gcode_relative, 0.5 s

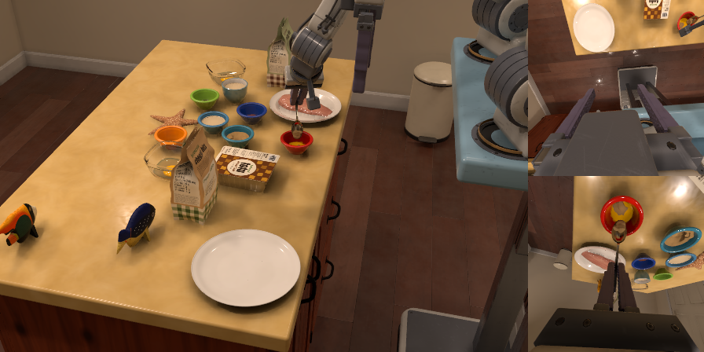R 704 -95 117, 20 -56 -80, 94 34 -1, 6. L 542 279 384, 0 0 -100, 0 -100 0, 80. Camera 501 1116 776, 18 -79 -58, -97 -23 1

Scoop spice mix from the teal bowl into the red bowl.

T1 G91 G1 X-9.5 Y24.8 Z5.3 A-15.9 B-6.0 C0.8 S0.0
